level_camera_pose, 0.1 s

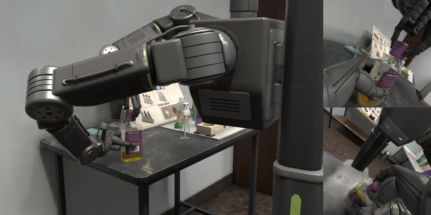R -100 237 1064, 2 100 1, 60 0 -80, 26, tips 13 21 104, 20 58 105, 5 60 105, -8 36 47, -18 35 43. L -106 335 1062, 87 30 40, 38 12 -92, 38, tips 15 -12 105, 18 -63 106, 2 -61 106, -11 -60 102, -23 -57 92. Base. Camera 397, 0 20 98, 100 1 0
R475559516502600501560500420026t500500500i500500500m500500500r500500500l500500500 L474584516587530540538512408038t500500500i500500500m500500500r500500500l500500500 B500500500

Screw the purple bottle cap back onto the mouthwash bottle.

R475560516500600500528500404011t500513497i499494499m501493498r500499500l501499501 L474584516587530540538511408023t500468491i499517496m500509497r501503500
